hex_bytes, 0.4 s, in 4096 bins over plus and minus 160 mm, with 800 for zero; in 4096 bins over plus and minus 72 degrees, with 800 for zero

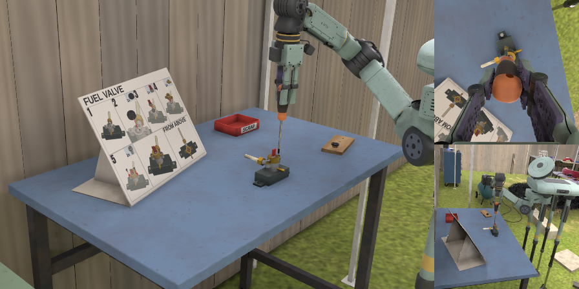R 197 385 1428, 0 100 0, 43 0 -90, 32. Base. Camera 631, 1 35 94, 100 -3 0

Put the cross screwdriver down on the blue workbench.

7FE81A77F800800800FFF800800800
